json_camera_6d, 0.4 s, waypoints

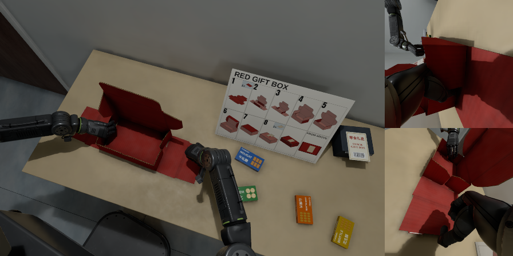R 5 125 1008, 4 43 90, -73 -61 32, 8, tips 13 11 91, 16 27 66, 5 36 62, -8 34 56, -18 33 50. L -338 2 1091, 32 -22 92, -86 -47 19, 0, tips 12 -34 104, 17 -44 105, 4 -43 105, -10 -42 102, -23 -41 92. Base. Camera 1027, 0 -39 -92
{"right": {"position": [0.005, 0.125, 1.008], "rotation": [-0.682, 0.672, -0.288, -0.730, -0.606, 0.315], "gripper": 0.008, "thumb": [0.013, 0.011, 0.091], "index": [0.016, 0.027, 0.066], "middle": [0.005, 0.036, 0.062], "ring": [-0.008, 0.034, 0.056], "little": [-0.018, 0.033, 0.050]}, "left": {"position": [-0.338, 0.002, 1.091], "rotation": [-0.392, 0.855, 0.340, -0.861, -0.471, 0.191], "gripper": 0.000, "thumb": [0.012, -0.034, 0.104], "index": [0.017, -0.044, 0.105], "middle": [0.004, -0.043, 0.105], "ring": [-0.010, -0.042, 0.102], "little": [-0.023, -0.041, 0.092]}, "base": [0.000, 0.000, 0.000]}

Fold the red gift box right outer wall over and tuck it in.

{"right": {"position": [0.021, 0.146, 1.038], "rotation": [-0.754, 0.603, -0.261, -0.656, -0.672, 0.342], "gripper": 0.008, "thumb": [0.013, 0.011, 0.090], "index": [0.016, 0.027, 0.066], "middle": [0.005, 0.036, 0.063], "ring": [-0.008, 0.034, 0.056], "little": [-0.018, 0.033, 0.050]}, "left": {"position": [-0.338, 0.004, 1.099], "rotation": [-0.384, 0.847, 0.368, -0.860, -0.473, 0.191], "gripper": 0.000, "thumb": [0.016, -0.062, 0.088], "index": [0.016, -0.028, 0.097], "middle": [0.004, -0.035, 0.101], "ring": [-0.010, -0.040, 0.101], "little": [-0.022, -0.039, 0.091]}, "base": [0.000, 0.000, 0.000]}
